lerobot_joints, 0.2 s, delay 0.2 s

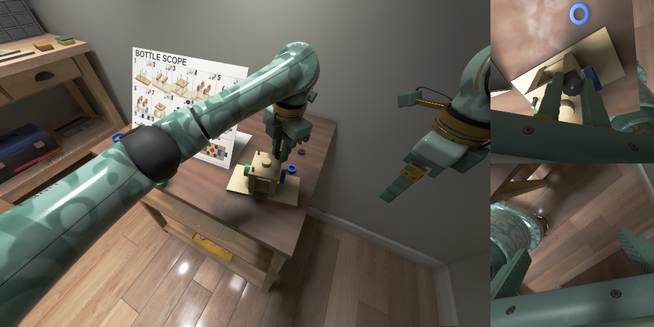R joints 127 67 -102 121 137 -111 51, 453 -298 925, 1 1 -100, 63 -78 0, 108. L joints 93 -9 -63 61 116 -138 -121, 565 -70 876, -1 0 -100, -83 -56 1, 22. Torso joints 190. Base. Head 3 48. Camera 215 4 1220, 67 4 -74, 5 -100 0
{"right_j1.pos": 127.3, "right_j2.pos": 66.6, "right_j3.pos": -102.2, "right_j4.pos": 121.3, "right_j5.pos": 137.4, "right_j6.pos": -111.2, "right_j7.pos": 51.4, "right_grip.pos": 98, "left_j1.pos": 92.5, "left_j2.pos": -9.3, "left_j3.pos": -63.2, "left_j4.pos": 60.7, "left_j5.pos": 116.4, "left_j6.pos": -138.0, "left_j7.pos": -120.7, "left_grip.pos": 20, "t1.pos": 189.9, "forward.pos": 0.0, "left.pos": 0.0, "turn_left.pos": 0.0, "pan.pos": 3.0, "tilt.pos": 47.7}

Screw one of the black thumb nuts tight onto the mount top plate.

{"right_j1.pos": 127.3, "right_j2.pos": 66.6, "right_j3.pos": -102.2, "right_j4.pos": 121.3, "right_j5.pos": 137.4, "right_j6.pos": -111.2, "right_j7.pos": 51.4, "right_grip.pos": 98, "left_j1.pos": 89.4, "left_j2.pos": -11.1, "left_j3.pos": -57.5, "left_j4.pos": 60.6, "left_j5.pos": 114.2, "left_j6.pos": -144.7, "left_j7.pos": -162.1, "left_grip.pos": 0, "t1.pos": 189.7, "forward.pos": 0.0, "left.pos": 0.0, "turn_left.pos": 0.0, "pan.pos": 3.0, "tilt.pos": 47.7}
